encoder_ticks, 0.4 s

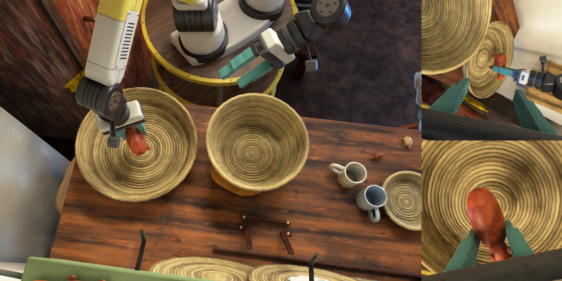R joints 43 6 -20 114 -1 57 -43, 261 -516 102, -3 9 -100, -34 -94 -8, 43. L joints -1 14 39 113 47 51 -8, 369 -250 267, -25 -77 -58, -18 -56 81, 76. Camera 694 -569 1022, -28 21 -93, 61 79 0
2536,2112,1815,3351,2035,2701,1562,43,2041,2211,2489,3336,2579,2624,1955,76

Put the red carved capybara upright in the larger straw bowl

2474,2104,1822,3455,1847,2532,1772,34,2040,2211,2489,3336,2579,2624,1955,76
